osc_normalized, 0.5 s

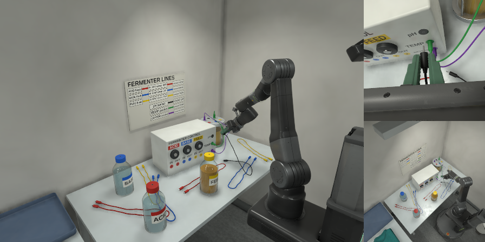R 560 -213 987, 73 9 -68, -13 -96 -26, 12. Base. Camera -224 863 1537, 70 -64 -33, -68 -73 -3

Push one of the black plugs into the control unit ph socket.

[0.135, 0.009, -0.153, 0.001, 0.002, 0.013, 0.99, 0.000, 0.000, 0.000]
